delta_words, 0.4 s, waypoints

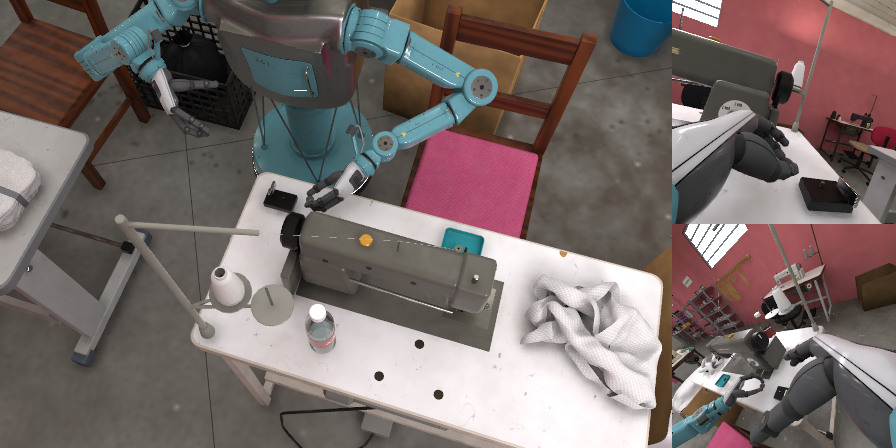R -328 1177 866, 92 40 -4, -13 22 -97, 96, tips 15 -12 123, 21 106 124, 4 106 125. L -99 1378 737, -90 43 -10, 3 29 96, 23, tips 15 -36 125, 21 -81 126, 4 -66 126. Camera 2204, -2 90 43, 100 3 0

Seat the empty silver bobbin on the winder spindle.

R near 1 tipaway 0 L left 59 down 11 away 17 tipaway 0 close 15t499497499i500500500m501503499
